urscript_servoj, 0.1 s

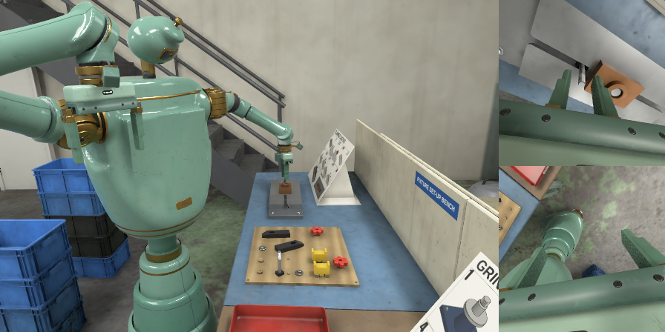R joints 141 65 -106 122 -105 129 -168, 328 -291 451, 0 0 -100, 0 -100 0, 110. L joints 98 127 -125 90 106 -68 34, 62 673 82, 0 0 -100, 78 -63 0, 30. Torso joints 401. Base. Camera 925 -584 588, -63 73 -28, 76 64 -4
servoj([2.4686, 1.1397, -1.8439, 2.1360, -1.8395, 2.2504, -2.9390]) # right
rq_move(0) # right
servoj([1.7088, 2.2101, -2.1792, 1.5622, 1.8585, -1.1884, 0.5961]) # left
rq_move(185) # left
set_torso([0.401])
set_base([0.000, 0.000, 0.0000])

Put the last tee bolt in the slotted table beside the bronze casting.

servoj([2.4644, 1.1410, -1.8446, 2.1382, -1.8400, 2.2462, -2.9363]) # right
servoj([1.6526, 2.2299, -2.1029, 1.6473, 1.8616, -1.2292, 0.6216]) # left
set_torso([0.402])
set_base([0.000, 0.000, -0.0003])
